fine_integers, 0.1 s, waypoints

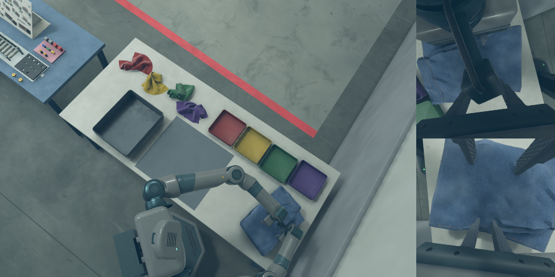R 731 -168 886, -4 6 -100, 90 43 -2, 32. L 673 -51 959, -3 3 -100, -93 -37 2, 70. Base. Camera 161 -93 2976, 16 31 -94, 94 -33 5
73100,-16783,88581,-16400,-25977,-393,3237,67341,-5075,95854,-26016,17552,660,6955,0,0,0

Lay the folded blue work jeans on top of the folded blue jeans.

72984,-16958,90248,-16392,-25961,-348,3238,67372,-5120,95832,-26013,17547,675,6955,28,19,3
